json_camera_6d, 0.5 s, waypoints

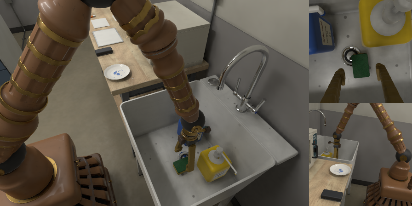R 152 285 937, 1 69 73, 41 66 -63, 95. Camera 1531, -1 -69 -72
{"arm": {"position": [0.152, 0.285, 0.937], "rotation": [0.912, -0.305, 0.275, 0.411, 0.658, -0.631], "gripper": 0.095}}

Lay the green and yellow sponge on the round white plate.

{"arm": {"position": [0.154, 0.339, 0.994], "rotation": [0.921, -0.287, 0.262, 0.388, 0.665, -0.637], "gripper": 0.095}}
